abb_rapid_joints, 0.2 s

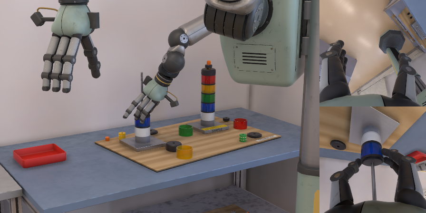R joints 85 62 -112 116 -45 -38 47, 550 -304 123, 53 -3 -85, 9 100 2, 51, tips 0 -36 145, 23 28 146, 0 33 146, -23 78 145. L joints 14 130 -6 127 -72 36 -144, 338 446 405, 0 0 -100, 0 -100 0, 126, tips 0 76 145, 23 -74 147, 0 -74 147, -23 -74 147. Torso joints 796. Base. Camera -246 1357 608, 39 -89 -24, -92 -40 0
T_ROB_R: MoveAbsJ [85.3,62.3,-112.0,116.3,-44.7,-38.1,47.0], vmax, fine, tool0;
T_ROB_R: g_MoveTo 50.9;
T_ROB_R: Set_thumb [0.0,-35.8,144.7];
T_ROB_R: Set_index [23.0,27.7,146.3];
T_ROB_R: Set_middle [0.0,32.8,146.3];
T_ROB_R: Set_ring [-23.0,77.7,144.7];
T_ROB_L: MoveAbsJ [13.9,129.7,-5.6,127.3,-72.3,36.4,-143.8], vmax, fine, tool0;
T_ROB_L: g_MoveTo 126.1;
T_ROB_L: Set_thumb [0.0,75.7,144.9];
T_ROB_L: Set_index [23.0,-74.1,146.5];
T_ROB_L: Set_middle [0.0,-74.1,146.5];
T_ROB_L: Set_ring [-23.0,-74.1,146.5];
Set_torso [796.4];
Set_base [0.0,0.0,0.0];

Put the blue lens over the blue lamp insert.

T_ROB_R: MoveAbsJ [85.1,62.1,-112.1,116.0,-44.4,-38.1,46.8], vmax, fine, tool0;
T_ROB_R: g_MoveTo 52.2;
T_ROB_R: Set_thumb [0.0,-36.4,144.8];
T_ROB_R: Set_index [23.0,28.6,146.2];
T_ROB_R: Set_middle [0.0,33.6,146.3];
T_ROB_R: Set_ring [-23.0,77.7,144.6];
T_ROB_L: MoveAbsJ [13.7,129.7,-5.5,127.3,-72.3,36.5,-143.8], vmax, fine, tool0;
Set_base [-0.1,0.0,0.0];
